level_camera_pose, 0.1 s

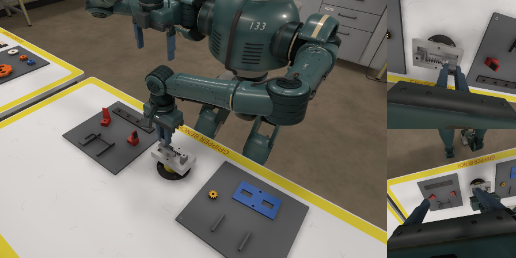R -104 350 713, 0 100 0, 80 0 -59, 110. L -73 563 554, 0 100 0, -80 0 60, 16. Base. Camera 1459, 2 68 73, 100 -3 0
R474588428500600500580500441110 L482641389500600500420500560016 B500500500

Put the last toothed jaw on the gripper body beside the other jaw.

L482641389500600500420500560000
